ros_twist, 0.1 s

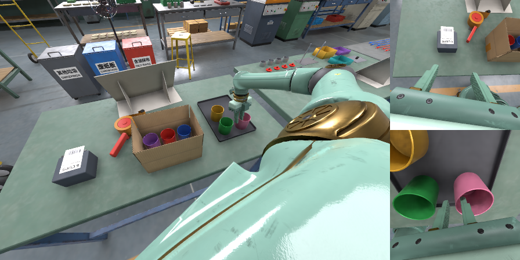R 322 -553 834, -26 5 -96, -19 -98 0, 24. L 433 266 1085, 47 -33 -82, -57 -82 0, 70. Base. Head -42 52. Camera 125 -51 1359, 46 -41 -79, -67 -74 0

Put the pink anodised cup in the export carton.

right_twist: {linear: {x: 0.000, y: 0.000, z: 0.000}, angular: {x: 0.00, y: 0.00, z: 0.00}}
right_gripper: {position: 0.024}
left_twist: {linear: {x: 0.000, y: 0.000, z: 0.000}, angular: {x: 0.00, y: 0.00, z: 0.00}}
left_gripper: {position: 0.070}
cmd_vel: {linear: {x: 0.000, y: 0.000}, angular: {z: 0.00}}
head: {pan: 0.00, tilt: 0.00}
